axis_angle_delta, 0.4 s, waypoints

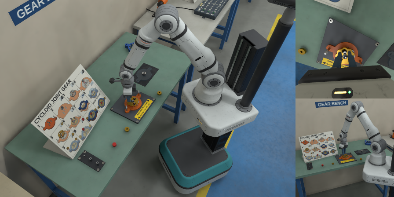R 450 -216 69, 0 0 -100, -43 -90 0, 19. Base. Camera 728 656 1199, -26 -57 -78, -91 42 0

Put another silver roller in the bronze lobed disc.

position: 6.0 4.7 3.6; rotation: -0.01 0.00 -1.00 4.7
base: 0.0 0.0 0.0
